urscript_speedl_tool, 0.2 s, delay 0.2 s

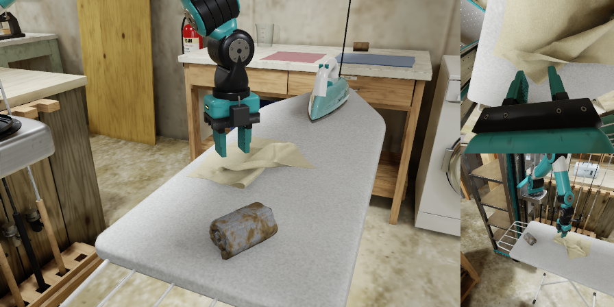R -1 286 668, 0 100 0, 93 0 37, 38. Camera 1231, -1 41 91, 100 2 0

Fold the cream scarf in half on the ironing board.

speedl(in_tool([0.001, 0.206, 0.018, 0.02, 0.00, 1.15]), a=5)
rq_move(153)
